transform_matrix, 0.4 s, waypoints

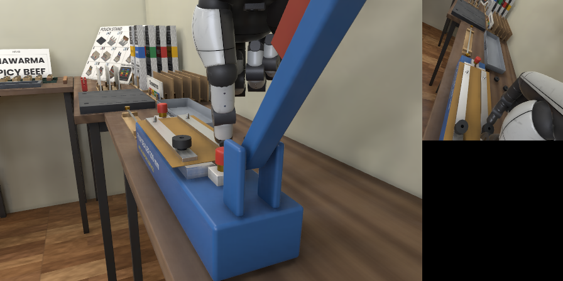R 571 -166 103, 1 0 -100, 42 91 0, 6, tips 22 47 176, 23 86 178, 9 64 89, -14 61 80, -31 59 72. Base. Camera 411 -507 205, 37 88 -31, 92 -39 0
matrix: -0.908 0.418 0.005 0.571 0.418 0.908 -0.004 -0.166 -0.007 -0.002 -1.000 0.103; gripper: 0.006; thumb: 0.022 0.047 0.176; index: 0.023 0.086 0.178; middle: 0.009 0.064 0.089; ring: -0.014 0.061 0.080; little: -0.031 0.059 0.072
base: 0.000 0.000 0.000

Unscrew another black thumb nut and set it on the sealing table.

matrix: -0.908 0.419 0.003 0.570 0.419 0.908 -0.004 -0.166 -0.004 -0.002 -1.000 0.103; gripper: 0.016; thumb: 0.021 0.040 0.176; index: 0.022 0.092 0.178; middle: 0.009 0.064 0.091; ring: -0.014 0.060 0.083; little: -0.031 0.059 0.073
